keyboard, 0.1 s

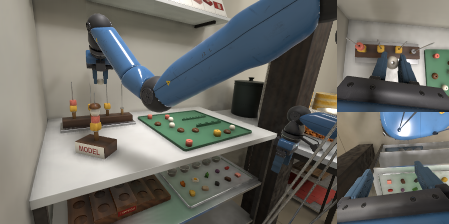R 497 372 637, -5 100 6, -78 0 -62, 94. L -281 72 726, -23 82 53, 92 0 40, 27. Camera 1129, 2 26 97, 100 -6 0

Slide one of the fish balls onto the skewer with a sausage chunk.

L> a18 r5 s9 q2 x5
